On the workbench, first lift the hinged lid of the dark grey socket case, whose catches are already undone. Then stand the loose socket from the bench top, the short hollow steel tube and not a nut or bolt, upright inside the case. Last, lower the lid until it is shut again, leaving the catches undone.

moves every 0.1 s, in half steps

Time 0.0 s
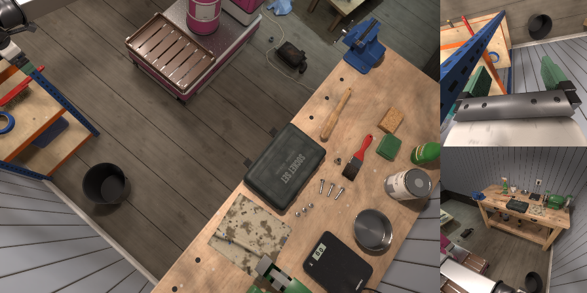C574 R353728383500600500577500436094e368687401

R500498500
R506500500
R516500497497500497500
R530504491496500494500
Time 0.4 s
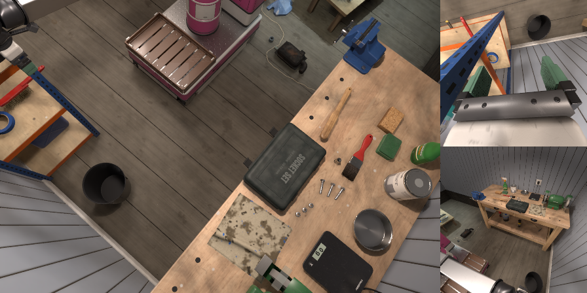C574 R356728382501600499577498436094e369687402

R542504487494500492497
R556508483492500491500
R568508480489500488500
R582512477488500485500
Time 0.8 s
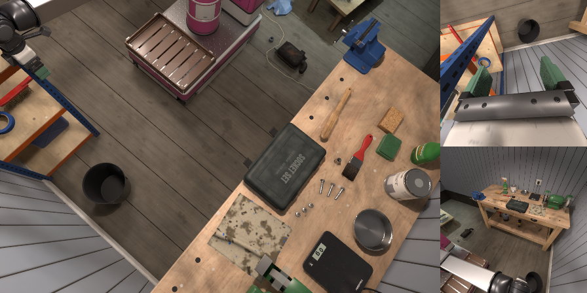C574 R368730378508599493576489436091e376689401

R593514474487500483497
R600514472485500482500
R604514472483500482500
R602514473483500482500
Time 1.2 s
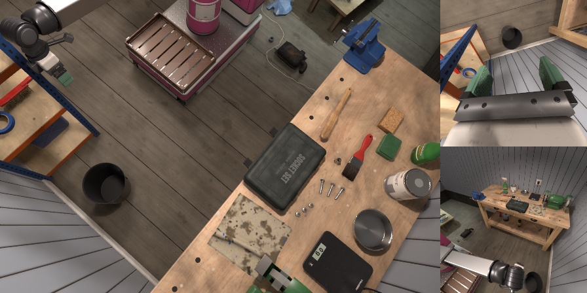C574 R388734373520596483574474438088e389693401

R604514472484500480496
R604512472485500480500
R604512472485500480500
R604514474485500482500
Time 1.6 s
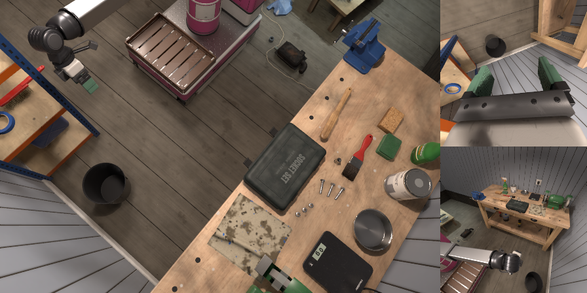C574 R409737367532591473569458441084e404698401

R601514475483500482497
R604512474483500482500
R602510473485500480500
R602512471485500480500
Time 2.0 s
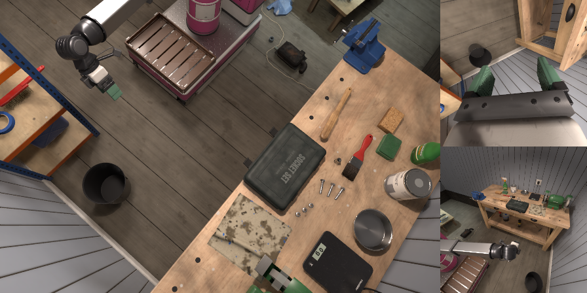C574 R428739362542584465564445446081e418705401

R600514472485500482496
R602514473483500482500
R600512472483500482500
R602510473484500480500
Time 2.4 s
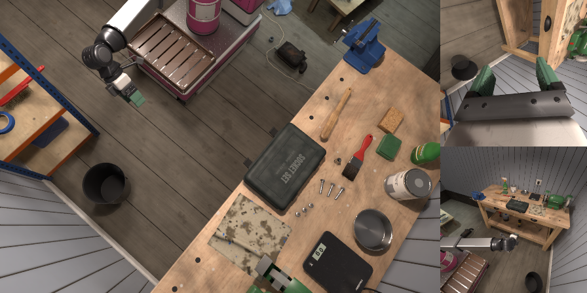C574 R451743356553572455555431454077e433712400

R602508473485500480496
R602510473485500482500
R599512474485500482500
R599512474483500482500
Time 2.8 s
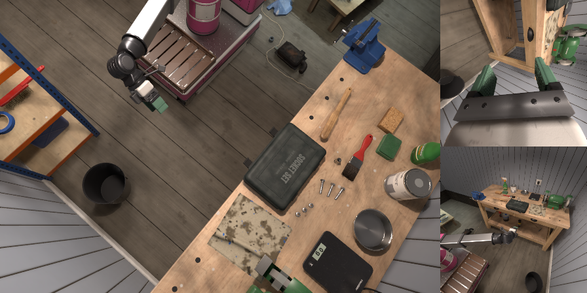C574 R469745351560562449547421460073e448720399

R599510474483500482497
R599512474485500482500
R599512474485498480500
R599510474485500480500
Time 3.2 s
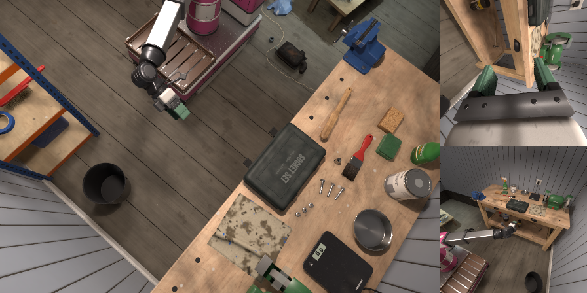C574 R492748345568546443535411471070e463728397

R599510474485500482496
R602510473485500482500
R600510472483500482500
R597512474483500482500
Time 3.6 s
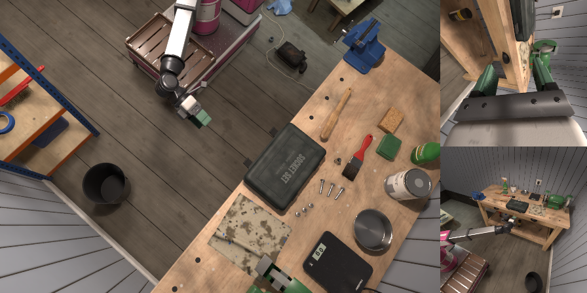C574 R513751339573530439523405481066e479737394

R599512476485500482497
R599510476485500482500
R599510476485500480500
R594508479485500482500
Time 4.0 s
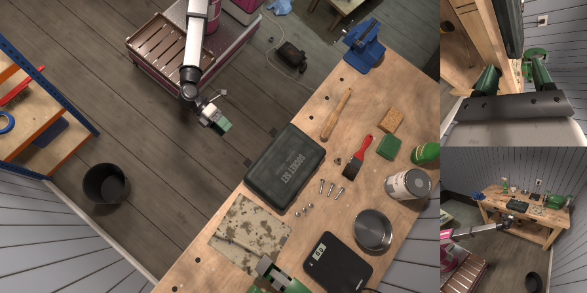C574 R533754334576514436511401490063e496746391

R582506481486500485500
R568506485489500488500
R557504487491500489497
R544502489492500491500
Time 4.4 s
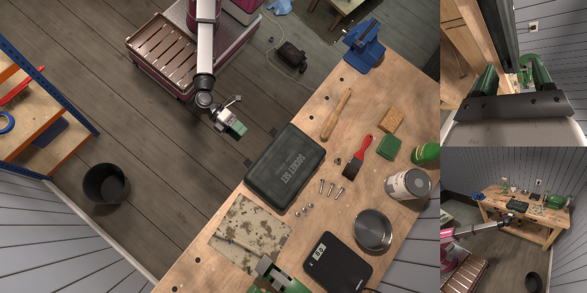C574 R547755331576503435502400498062e509753388

R532500492494500492500
R518500496
hold
hold
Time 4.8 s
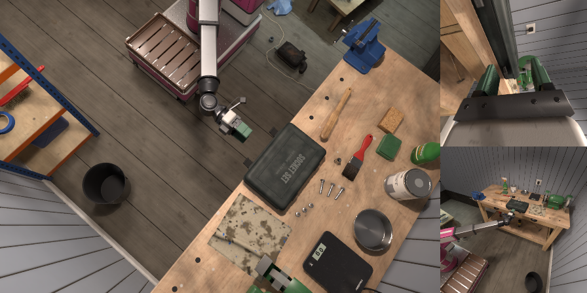C574 R551756330576500435500400500060e513756386

R497496501
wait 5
R497494501
hold
hold
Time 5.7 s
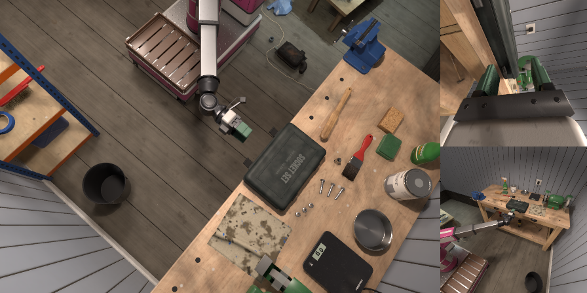C574 R551755330576500435500400500060e513755386

hold
R503498499
R508498494500500500496
R516500491
R523500489500500500493
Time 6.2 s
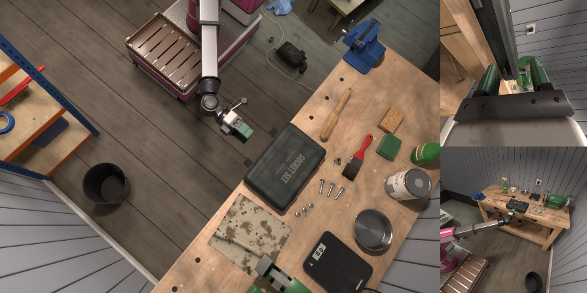C574 R553756329576500435500400500056e515755385

R530502487
R535502484498500499496
R536502480
R536500480500500500497
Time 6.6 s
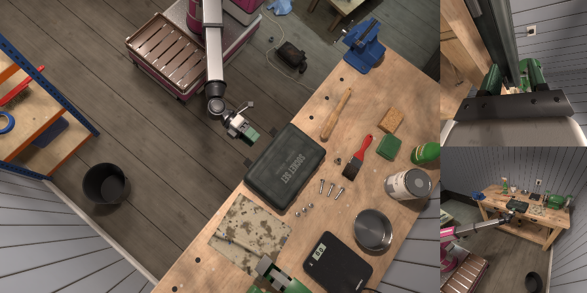C574 R559757325576500435500400500049e521757382

R533500484
R527500488
R518500491
R513500494
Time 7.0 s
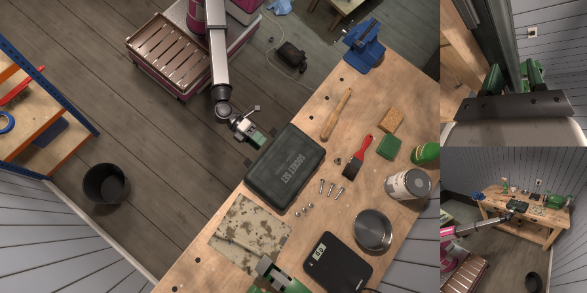C574 R565757322576500435500400500046e526757379

hold
hold
hold
R500496500
R503496499
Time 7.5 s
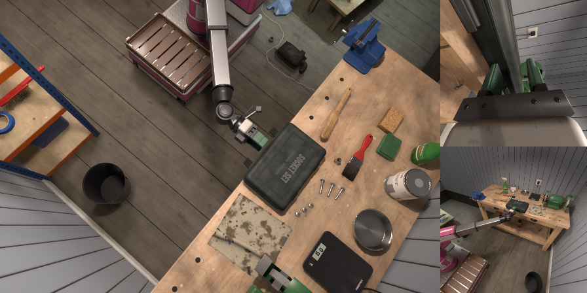C574 R566758322576500435500400500046e527757379

R506496496
R506496494
R506496494
R506496494
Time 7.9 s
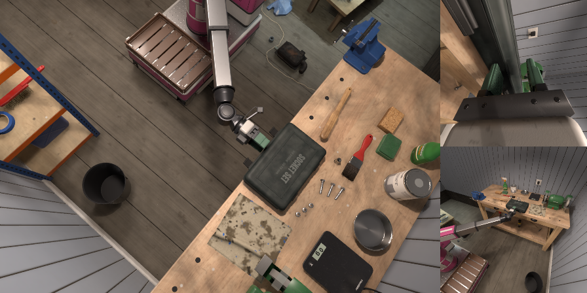C574 R568757321576500435500400500046e528757377

R506494494
R506494494
R506496496
hold
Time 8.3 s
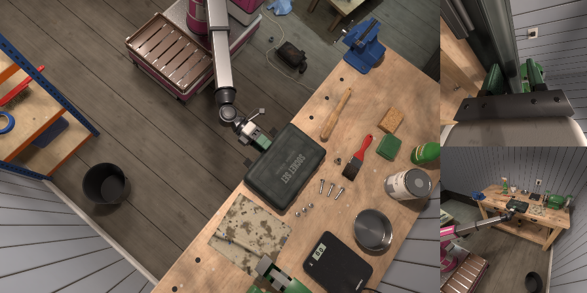C574 R569757319576500435500400500046e530757376

hold
R497496501
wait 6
R499494502
R499490502
R497486501
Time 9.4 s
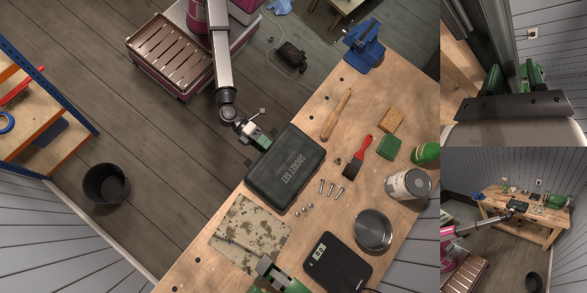C574 R570756320576500435500400500046e530756376

R497484501
R497484501
R499484502
R498484499
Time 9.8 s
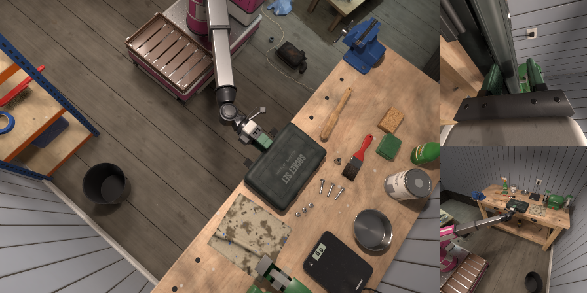C574 R569754320576500435500400500046e530754376

R500484500
R500484500
R500484500
R501486498
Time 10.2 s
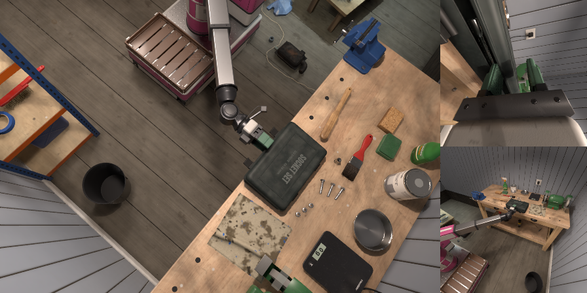C574 R570751320576500435500400500046e530752376

R501486498
R501490498
hold
hold
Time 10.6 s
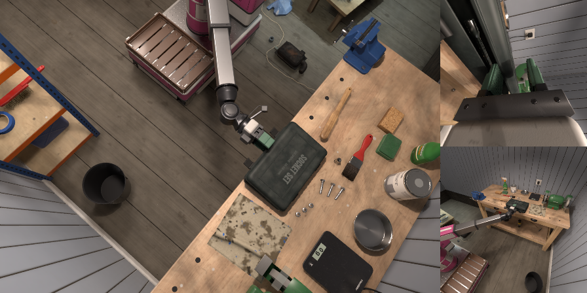C574 R570750319576500436500400500046e530750376

R500496500
R503492497503500503500
R506488494508500509500
R507484492512500515500
R509484491513500517500
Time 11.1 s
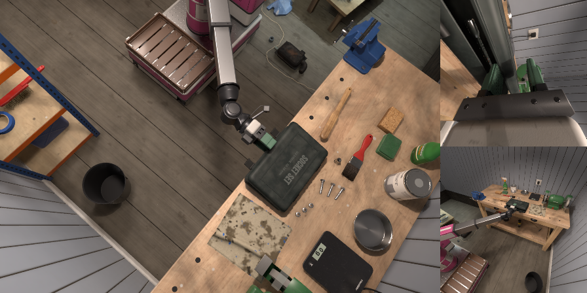C574 R571749318576508436506400495046e532746375

R512482489513500517500
R515480486514500515500
R515476486514500515500
R515474486512500515500
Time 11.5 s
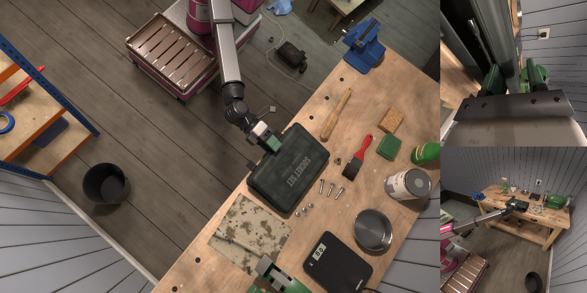C574 R574746316575523437517403485046e535736371

R515472486512500515500
R517474487512500515495
R517474487514500515500
R517470487514500515491
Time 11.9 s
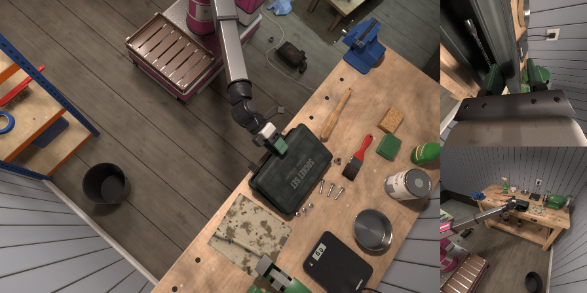C574 R578741313571536440527407477045e540726367

R515470486513500517500
R516472484513500517496
R518470485515500518500
R520470484515500518500
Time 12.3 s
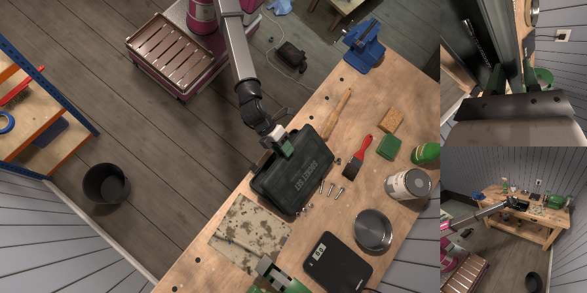C574 R580736310567548444537412469034e545715362

R520470484514500515500
R518468483514500515500
R519468481514500515500
R522468478513500517500
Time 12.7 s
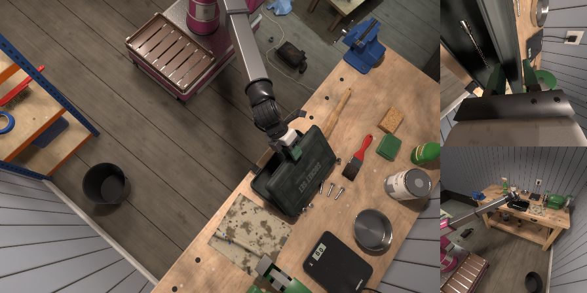C574 R585730306560563450548422459034e552704355

R526470479512500515500
R526472479512500515500
R526474479512500515500
R527474477510500514500
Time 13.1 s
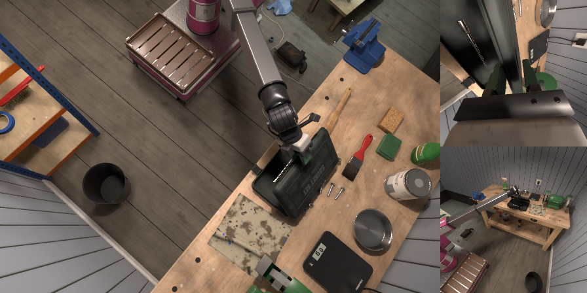C574 R590724302552573456556432453034e560695347

R529476476511500512500
R529478476511500512500
R527482477511500512500
R524484479508500509500
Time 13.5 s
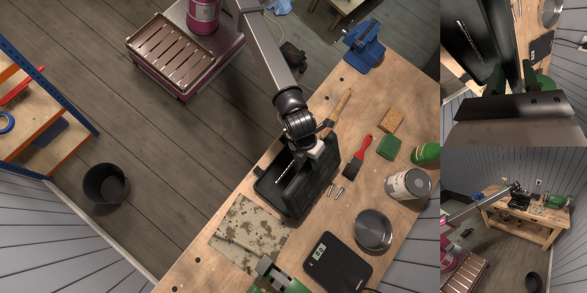C574 R596721298546580461561440449034e569687340

R519490481506500506500
R515494486504498506500
R507496492
hold
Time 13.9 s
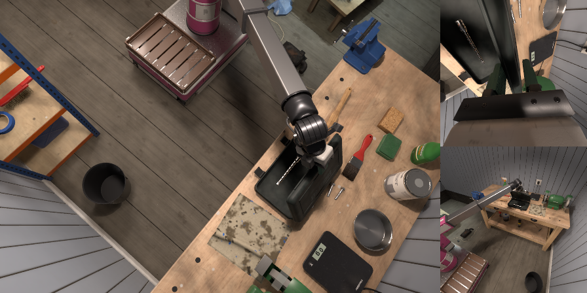C574 R599719295542584465564445446034e573684335

R500500500500500500500
hold
hold
R499498502497500497500
R497498501496500494493
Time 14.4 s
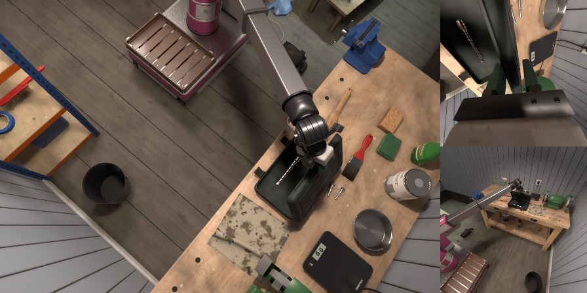C574 R599719294542584465564445446034e573684335

R497500503496500492500
R494502504496500494491
R492502506
R491504508499500497492
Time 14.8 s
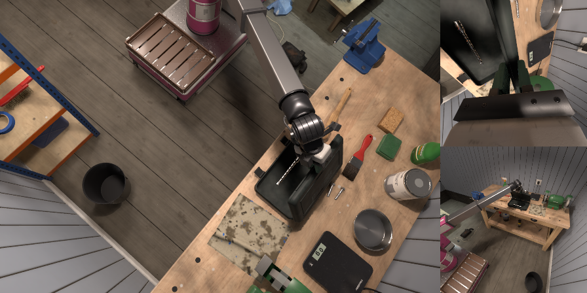C574 R599719295544581462562442448018e571686337

R492504506
R492504506498500499490
R494504504
R494502504500500500500
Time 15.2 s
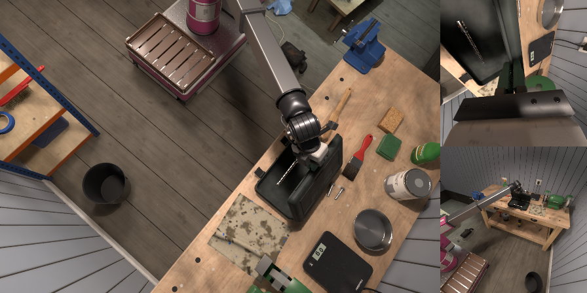C574 R597720296545581462562441448005e570687338

hold
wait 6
R497498501
hold
R495498503
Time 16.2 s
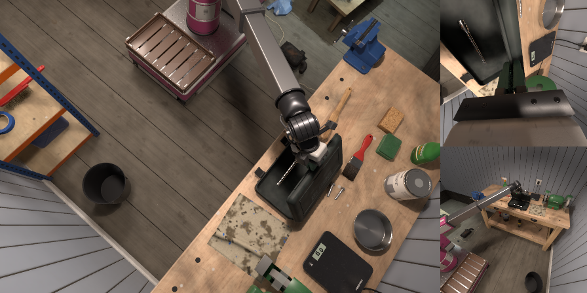C574 R597721297545581462562442448005e570687339

R492496504
R492496506
R489494507500500500500
R489494509
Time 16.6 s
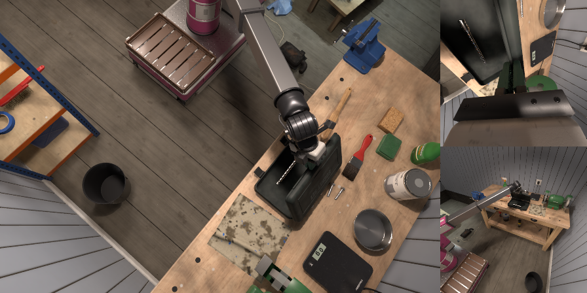C574 R596721297545581463562442448005e569688339

R488494511
R489494509500500500500
R489494509
R487496508502500501500
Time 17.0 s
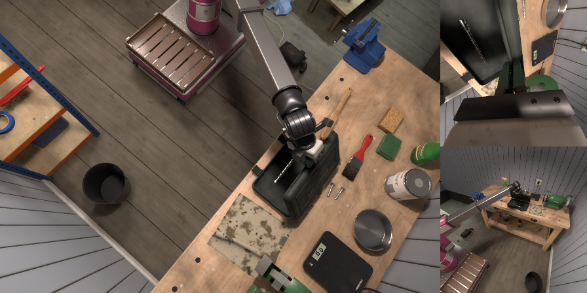C574 R594721299544582463563442448005e567687341

R486496510
R486496510
R488494511
R489494509502500501500
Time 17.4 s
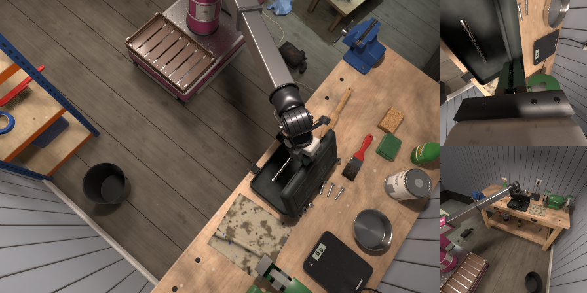C574 R592721301544582463563443447005e565687342

R489496509
R489496509
R488496511
R488494511501500503500
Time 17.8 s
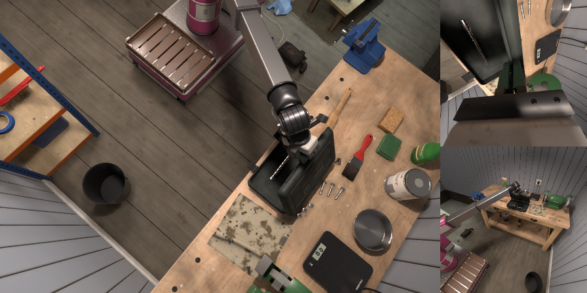C574 R590721302544582464563443447005e564687344

R488496511
R489496509
R489496509
R489494507
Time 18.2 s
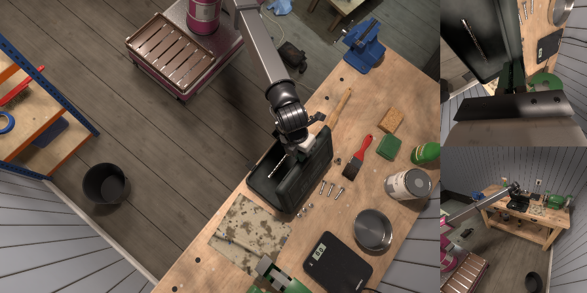C574 R588721304543583464564444447005e562687345

R491496508
R492496506
hold
R495494503
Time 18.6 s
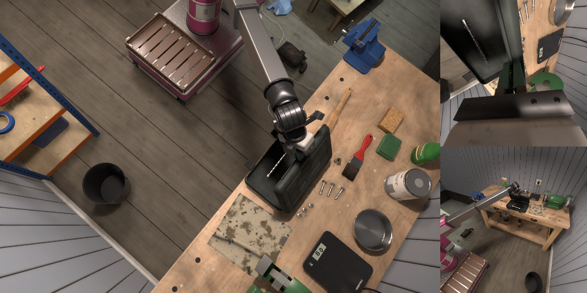C574 R587721305543583464564444447005e561687346

hold
hold
R497496501500500500500
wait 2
R500494500501500503500
R503490497503500505500
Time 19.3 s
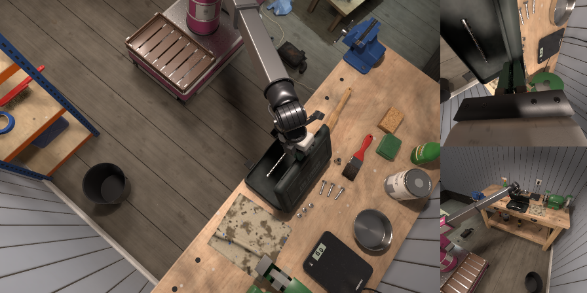C574 R587721305542584465564445446005e561687346

R506490496504500506500
R506490496504500506500
R506490496504500506500
R506490496504500506500
